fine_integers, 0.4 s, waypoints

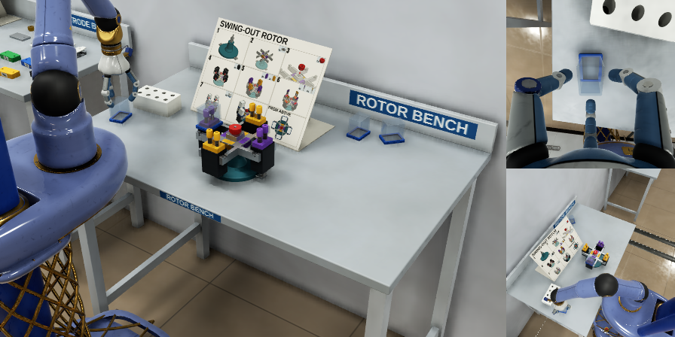R 447 230 72, 0 1 -100, -27 -96 -1, 62, tips 0 -39 146, 33 20 146, -33 19 146. Base. Camera -783 -1144 943, 69 49 -53, 57 -82 -1
44687,23018,7205,-31056,4312,-29,6152,0,-3903,14599,3327,1959,14637,-3341,1943,14636,0,0,0

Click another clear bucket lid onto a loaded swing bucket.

44687,23018,5405,-31034,4303,-71,6177,0,-3911,14597,3313,1939,14630,-3316,1906,14644,7,-23,-2
